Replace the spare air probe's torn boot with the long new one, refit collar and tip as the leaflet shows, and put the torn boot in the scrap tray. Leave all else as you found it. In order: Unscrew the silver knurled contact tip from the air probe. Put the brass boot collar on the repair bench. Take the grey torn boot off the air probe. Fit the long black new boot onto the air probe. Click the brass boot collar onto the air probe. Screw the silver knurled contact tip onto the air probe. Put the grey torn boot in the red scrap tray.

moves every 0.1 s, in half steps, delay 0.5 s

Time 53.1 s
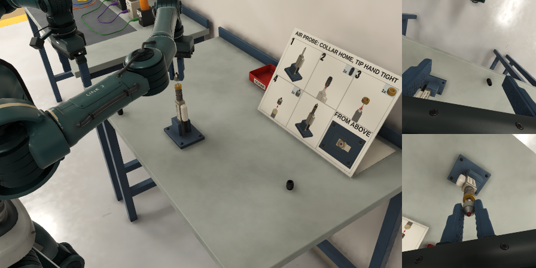C538 R467655520501600500403500524018e460605446 L399640503500600499434501575110e343595552

R506486489
R510486482
R513488475
R518490466
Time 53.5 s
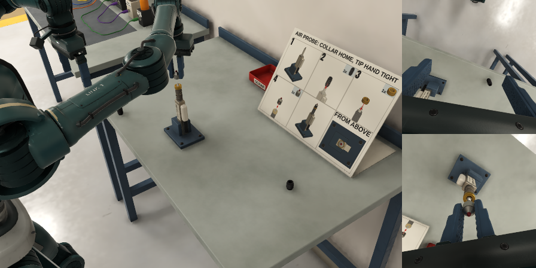C538 R467653520501600500403500524018e459604446 L399640503500600499434501575110e343595552

R522494458
R529496446
R534496434499500502500
R538496423
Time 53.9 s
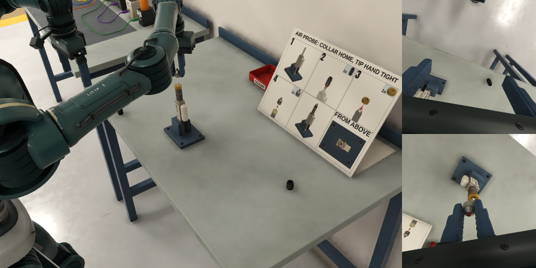C538 R469650517501600500403501524018e462603443 L399640503500600499434501575110e343595552

R540496417
R543496414
R543496414
R540496417e521494421
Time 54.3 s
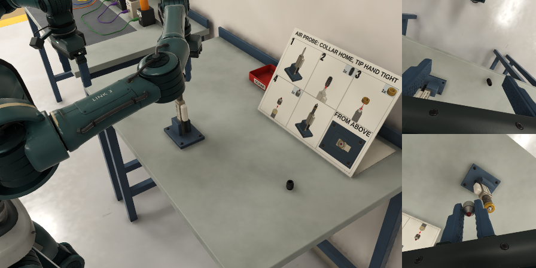C538 R474649507501600500403501524018e469602434 L399640503500600499434501575110e343595552

R538496423
R533498431
R527498442
R520500457
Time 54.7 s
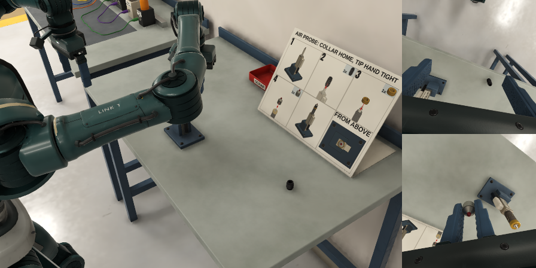C538 R483648488500600500403500524018e478603416 L399640503500600499434501575110e343595552

R513500475
R506500489
hold
hold
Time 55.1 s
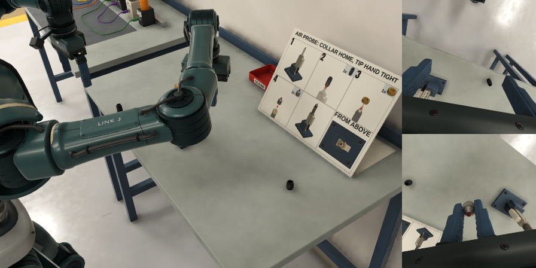C538 R491647472500600500403500524018e482602400 L399640503500600499434501575110e343595552

L509502502500500500493
L522504505500500500486
R500500500 L538508511
L553512515500500500490
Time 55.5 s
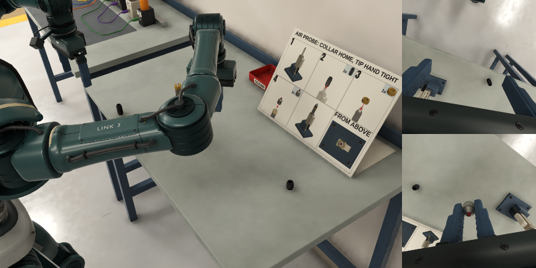C538 R494647467500600500403500524018e482603394 L399640503500600499434501575110e343595552

L567514516
L578516518500500500493
L586518522
L590520523501500498493
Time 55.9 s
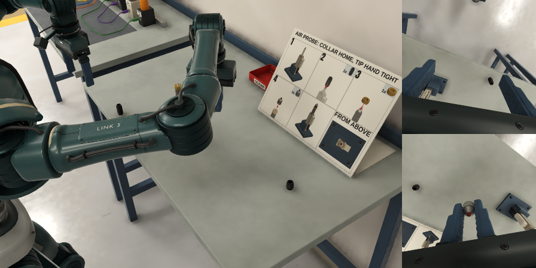C538 R494647467500600500403500524018e482603394 L402640504500600499434501575096e345596552

L592520524e561506473
L592518524501500498493e558504470
L590518523e559506466
L584520520500500497494e555508465
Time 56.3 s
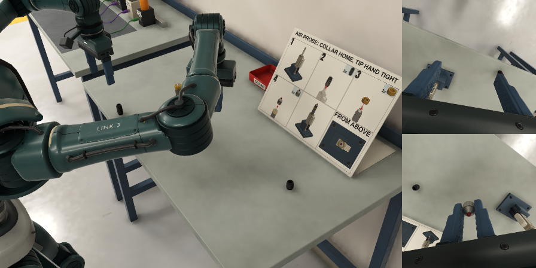C538 R494647467500600500403500524018e482603394 L418644508499600499434501575082e355598549

L571516517
L558510514501500498493
L542506512
L528506507
